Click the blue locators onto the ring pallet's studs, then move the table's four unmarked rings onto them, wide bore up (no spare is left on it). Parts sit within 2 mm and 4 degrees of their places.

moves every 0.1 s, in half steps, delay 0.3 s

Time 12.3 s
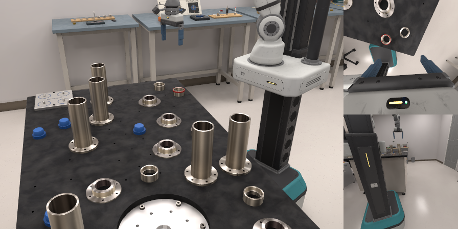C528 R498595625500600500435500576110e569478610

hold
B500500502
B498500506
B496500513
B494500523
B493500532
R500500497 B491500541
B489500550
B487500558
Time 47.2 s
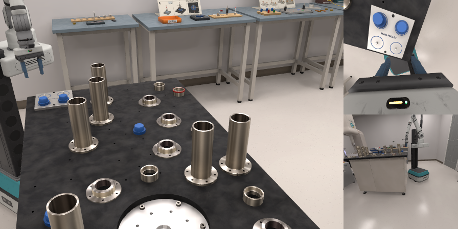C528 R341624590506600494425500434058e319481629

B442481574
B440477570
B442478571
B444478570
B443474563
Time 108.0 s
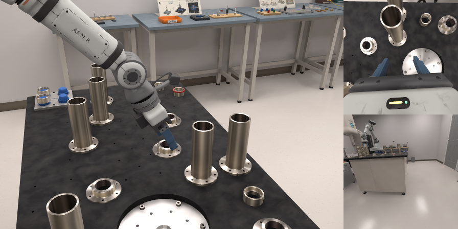C528 R497610430537591518543500410069e407496393

R607518460502510496500
R607530467502510496500
R605540477502508496500
R599554492500508497500
R591566504501510494500
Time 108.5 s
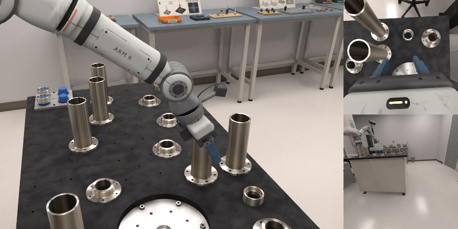C528 R525612418540590516535500406069e422510389

R577572515501510494500
R565572520501508494500
R549560520500506497500
R538550515500504497500
R524534511500504497500
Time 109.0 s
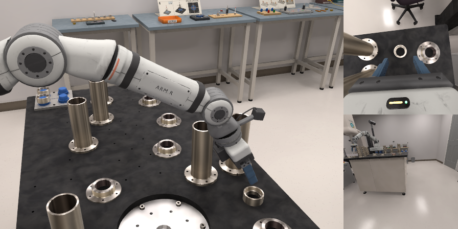C528 R548628418543589513528500404069e437538390

R513524507
R508512504
R504506502
hold
hold
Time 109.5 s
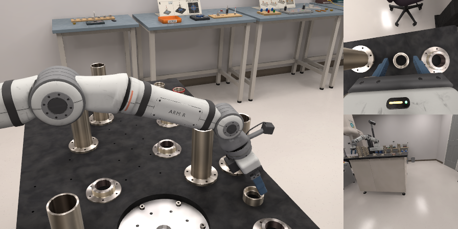C528 R555638420545589511525500403069e442559392

R500500500
hold
R500502500
R498514501
R497528500
R497538500
R497538500
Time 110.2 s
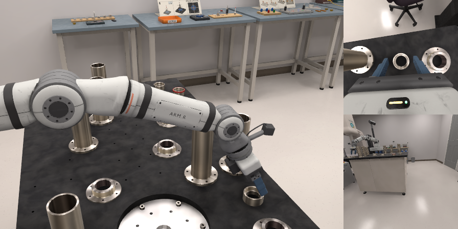C528 R555638420545589511525500403069e442561392

R498534501
R500526500502500499460
R500516500502500499460
R499508498500500500460
R500504500500500500460
